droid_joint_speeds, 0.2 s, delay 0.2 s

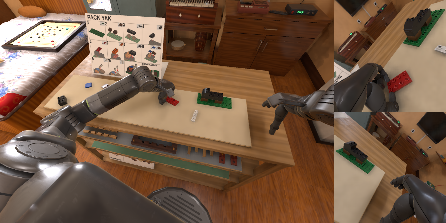R joints 99 47 -100 115 -123 63 -116, 501 -138 111, 0 0 -100, 97 24 0, 96, tips 15 -12 123, 21 106 124, 4 106 125, -13 107 122, -28 104 102. L joints 32 50 -32 111 39 -71 30, 495 269 8, 0 0 -100, -99 15 0, 15, tips 17 -25 106, 17 -67 108, 6 -44 69, -10 -40 61, -21 -40 55. Torso joints 253. Base. Head 28 50. Camera 97 36 533, 51 30 -81, 47 -88 -4

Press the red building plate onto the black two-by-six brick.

[0.00, 0.00, 0.00, 0.00, 0.00, 0.00, 0.00, 0.00, 0.000, 0.000, 0.000, 0.000, 0.000, 0.000, 0.000, 0.000, 0.000, 0.000, 0.000, 0.000, 0.000, 0.000, 0.000, 0.15, 0.03, 0.06, 0.09, 0.14, -0.20, 0.01, 0.99, 0.000, 0.000, 0.000, 0.000, 0.000, 0.000, 0.000, 0.000, -0.007, 0.000, -0.002, -0.008, -0.001, -0.002, -0.005, 0.000, 0.000, 0.000, 0.00, 0.00, 0.00]
